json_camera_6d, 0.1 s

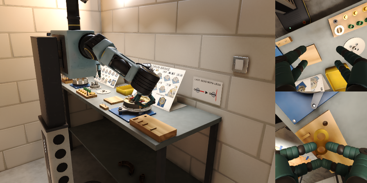R 38 95 1157, 0 98 20, 100 -2 8, 14, tips 19 -15 109, 19 15 109, -19 6 107, -19 -5 107. L -310 -128 1561, 0 96 29, -25 -28 93, 62, tips 18 39 131, 19 -39 131, -19 -39 132, -19 40 132. Base. Camera 527, 0 -96 -29
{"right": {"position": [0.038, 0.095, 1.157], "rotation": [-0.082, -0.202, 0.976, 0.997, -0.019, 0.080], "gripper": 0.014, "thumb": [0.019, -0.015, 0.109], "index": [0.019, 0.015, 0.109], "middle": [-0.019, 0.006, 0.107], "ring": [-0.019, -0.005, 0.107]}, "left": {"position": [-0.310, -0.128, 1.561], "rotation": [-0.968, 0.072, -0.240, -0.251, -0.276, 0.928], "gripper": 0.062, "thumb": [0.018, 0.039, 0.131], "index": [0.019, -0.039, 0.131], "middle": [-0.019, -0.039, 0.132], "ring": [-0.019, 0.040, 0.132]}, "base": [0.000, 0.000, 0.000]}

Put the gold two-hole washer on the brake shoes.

{"right": {"position": [0.010, 0.071, 1.221], "rotation": [0.187, -0.205, 0.961, 0.982, 0.052, -0.181], "gripper": 0.000, "thumb": [0.018, -0.008, 0.104], "index": [0.019, 0.003, 0.101], "middle": [-0.019, -0.002, 0.101], "ring": [-0.019, 0.003, 0.101]}, "left": {"position": [-0.310, -0.127, 1.561], "rotation": [-0.968, 0.072, -0.241, -0.251, -0.276, 0.928], "gripper": 0.062, "thumb": [0.018, 0.039, 0.131], "index": [0.019, -0.039, 0.131], "middle": [-0.019, -0.039, 0.132], "ring": [-0.019, 0.039, 0.132]}, "base": [0.000, 0.000, 0.000]}
